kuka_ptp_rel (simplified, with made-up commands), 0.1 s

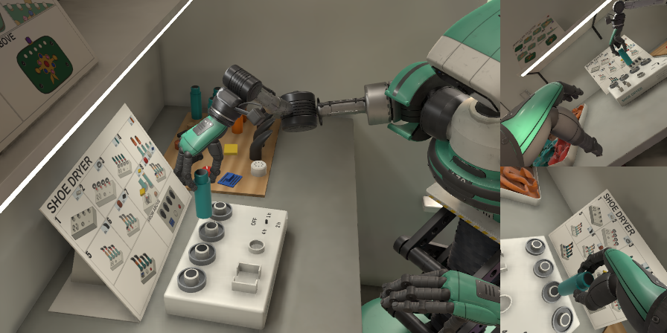R joints 90 37 -41 84 48 -95 31, 677 -243 193, -1 2 -100, 100 -8 -1, 28, tips 14 25 124, 24 68 125, 6 68 125, -10 43 56, -22 42 51. L joints 30 56 10 114 101 -57 -29, 553 246 192, 41 -46 -79, -53 59 -62, 96, tips 15 12 123, 21 -106 124, 4 -106 125, -13 -107 122, -28 -104 102. Torso joints 131. Base. Camera 1053 578 806, -43 -72 -54, -86 51 1

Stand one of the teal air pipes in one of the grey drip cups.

R: PTP_REL {A1 1.50, A2 -3.18, A3 -0.94, A4 -3.97, A5 -0.72, A6 1.40, A7 -1.29}
R: GRIP(13.3)
